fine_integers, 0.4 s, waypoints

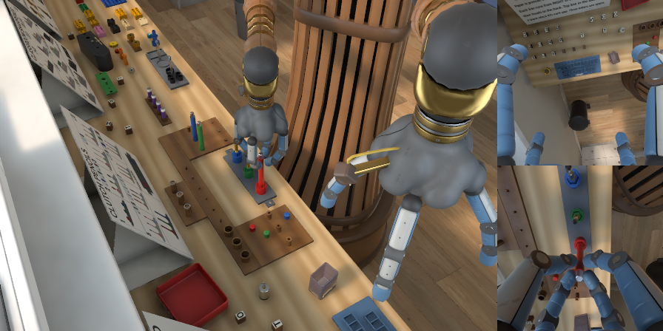R 508 -26 136, 1 0 -100, -9 100 0, 19, tips 0 -19 179, 19 0 179, 0 19 179, -20 0 179. L 849 360 480, 0 0 -100, 0 -100 0, 195, tips 0 110 179, 110 0 179, 0 -110 179, -110 0 179. Camera 1302 361 1020, -61 -33 -72, -45 89 -2
50848,-2550,13623,-1406,31310,71,1903,0,-1945,17902,1930,1,17887,4,1918,17871,-1962,-27,17867,84868,35950,48017,-31412,-1,34,19540,0,10977,17882,10984,-1,17878,-1,-10984,17878,-10984,2,17878

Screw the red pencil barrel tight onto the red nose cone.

50839,-2569,13675,-13145,28509,13,1823,0,-1944,17905,1880,1,17892,4,1954,17889,-1974,-33,17865,84888,35887,48029,-31403,-2,16,19540,0,10979,17881,10985,-1,17878,-1,-10986,17877,-10984,2,17878
